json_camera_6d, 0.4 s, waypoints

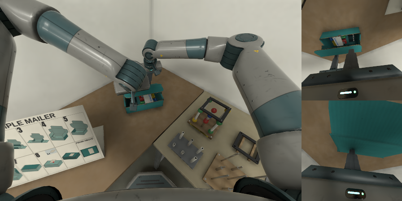R -14 -120 737, -6 44 90, -97 20 -16, 0. L -93 -43 564, -15 10 98, -97 20 -17, 0. Base. Head -2 50. Camera 627, 0 -64 -77
{"right": {"position": [-0.014, -0.120, 0.737], "rotation": [0.254, 0.876, -0.409, -0.965, 0.204, -0.162], "gripper": 0.000}, "left": {"position": [-0.093, -0.043, 0.564], "rotation": [0.214, 0.974, -0.068, -0.965, 0.201, -0.168], "gripper": 0.000}, "base": [0.000, 0.000, 0.000], "head": [-0.035, 0.872]}

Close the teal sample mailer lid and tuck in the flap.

{"right": {"position": [-0.013, -0.119, 0.737], "rotation": [0.254, 0.875, -0.412, -0.965, 0.204, -0.162], "gripper": 0.002}, "left": {"position": [-0.041, -0.025, 0.581], "rotation": [0.216, 0.974, -0.071, -0.965, 0.202, -0.166], "gripper": 0.000}, "base": [0.000, 0.000, 0.000], "head": [-0.035, 0.871]}
